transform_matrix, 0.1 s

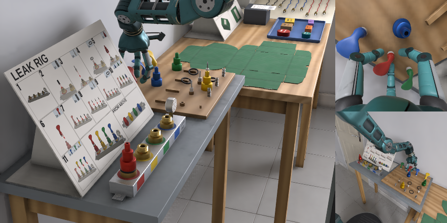R 538 -263 31, 0 0 -100, -1 100 0, 39, tips 0 -28 152, 25 14 152, -24 14 153. Base. Camera 262 1167 605, 11 -90 -43, -99 -12 0
matrix: -1.000 -0.015 0.001 0.538 -0.015 1.000 0.002 -0.263 -0.001 0.002 -1.000 0.031; gripper: 0.039; thumb: 0.000 -0.028 0.152; index: 0.025 0.014 0.152; middle: -0.024 0.014 0.153
base: 0.000 0.000 0.000

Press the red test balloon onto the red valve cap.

matrix: -1.000 -0.014 0.002 0.539 -0.014 1.000 0.001 -0.263 -0.002 0.001 -1.000 0.024; gripper: 0.032; thumb: 0.000 -0.024 0.152; index: 0.022 0.013 0.152; middle: -0.021 0.012 0.153
